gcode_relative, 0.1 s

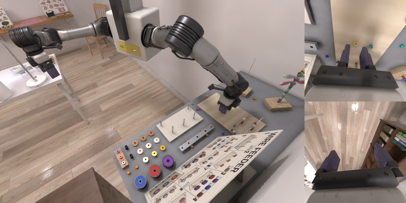R 559 -81 1087, 0 0 -100, 0 100 0, 94. L 114 690 852, 0 0 -100, -95 32 0, 29. Base. Camera 693 727 1450, -50 -48 -72, -61 79 -10

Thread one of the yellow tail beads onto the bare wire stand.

T2 G91 G1 X0.1 Y-0.6 Z-5.8
